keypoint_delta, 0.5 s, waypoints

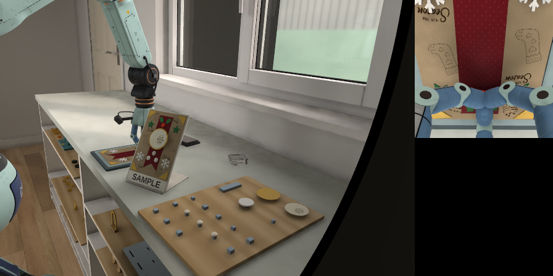R -196 359 952, 0 100 0, -10 0 100, 0, tips 0 -5 132, 6 3 132, -5 4 132. Base. Camera 373, 1 31 95, 100 -4 0

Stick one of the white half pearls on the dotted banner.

R560461496503500476498500526t500484501i512507501m487507500 B500500500
